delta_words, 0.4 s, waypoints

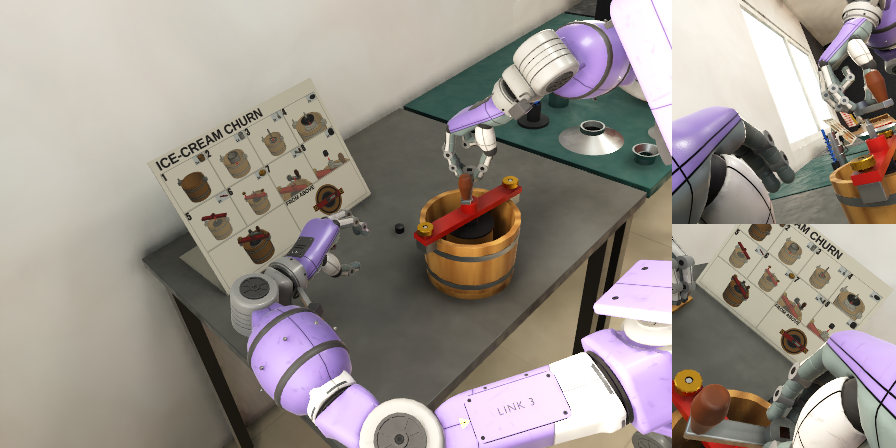R 149 547 818, -3 100 -3, -81 -1 58, 17, tips 16 30 124, 24 60 125, 6 64 125, -10 43 56. L -54 614 725, 55 67 51, -24 71 -67, 44, tips 15 -18 124, 23 -76 125, 7 -76 125, -10 -40 66. Base. Camera 1557, -9 61 79, 99 14 0

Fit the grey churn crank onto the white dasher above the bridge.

R left 1 down 7 tipleft 1 close 15t502522492i498491497m500487494r500500500 L right 0t501500500i500500500m500500500r500500499 B500500500
